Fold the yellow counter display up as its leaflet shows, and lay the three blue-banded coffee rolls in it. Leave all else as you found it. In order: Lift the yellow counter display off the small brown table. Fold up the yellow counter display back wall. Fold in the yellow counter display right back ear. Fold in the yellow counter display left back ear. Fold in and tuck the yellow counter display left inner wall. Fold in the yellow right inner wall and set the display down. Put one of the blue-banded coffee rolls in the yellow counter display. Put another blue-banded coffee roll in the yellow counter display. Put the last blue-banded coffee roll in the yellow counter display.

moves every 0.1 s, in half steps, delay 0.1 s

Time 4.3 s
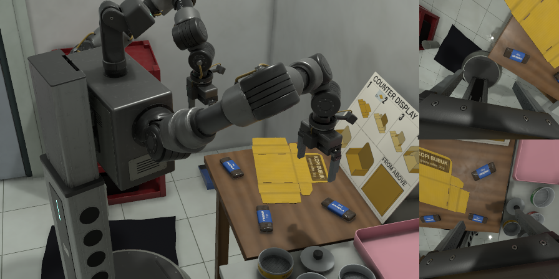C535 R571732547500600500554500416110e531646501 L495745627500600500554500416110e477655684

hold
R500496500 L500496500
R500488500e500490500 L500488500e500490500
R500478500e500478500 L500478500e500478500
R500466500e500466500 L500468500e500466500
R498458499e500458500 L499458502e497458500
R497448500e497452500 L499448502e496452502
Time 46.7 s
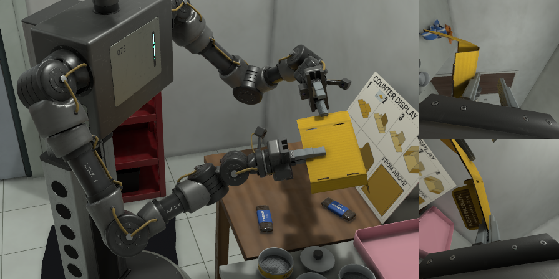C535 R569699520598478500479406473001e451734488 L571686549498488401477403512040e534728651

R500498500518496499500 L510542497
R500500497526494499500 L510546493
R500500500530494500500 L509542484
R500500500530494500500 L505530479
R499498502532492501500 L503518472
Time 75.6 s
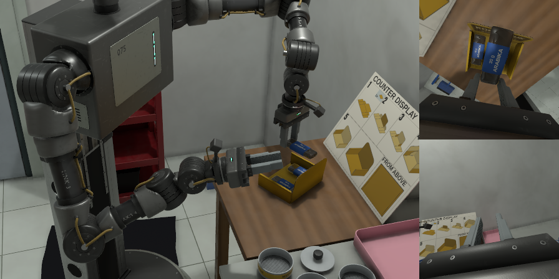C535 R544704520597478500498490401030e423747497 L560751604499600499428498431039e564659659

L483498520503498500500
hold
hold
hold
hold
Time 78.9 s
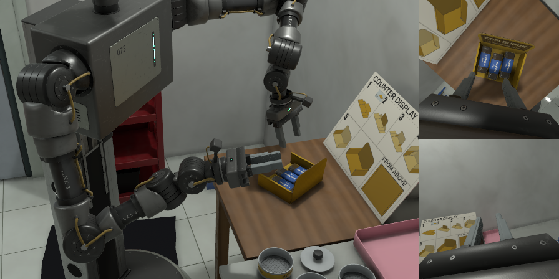C535 R543704520597477500498490401030e423747497 L564748604528595490430513430060e563660664

Re499500502 L510474497495500489500e500474500
L503490500498500496500
hold
hold
hold
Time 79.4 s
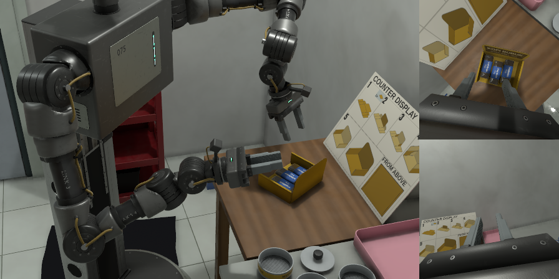C535 R544704520597478500498490401030e423747498 L566743604535593487431516429060e563655664

hold
hold
hold
hold
hold
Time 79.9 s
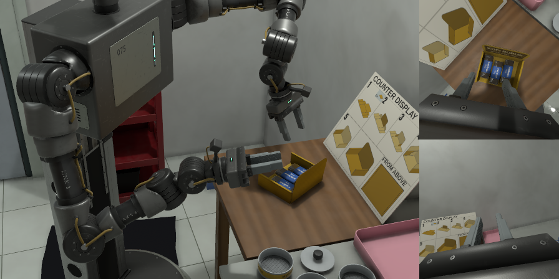C535 R544704520597478500498490401030e423747498 L566743604535593487431516429060e563655664

hold
hold
hold
hold
hold
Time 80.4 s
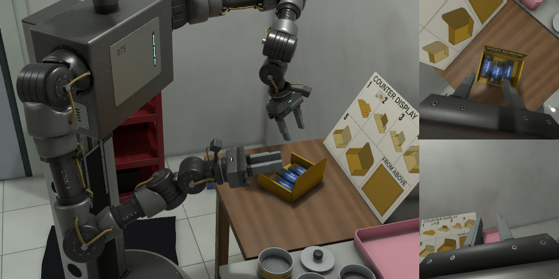C535 R544704520597478500498490401030e423747498 L566743604535593487431516429060e563655664

done
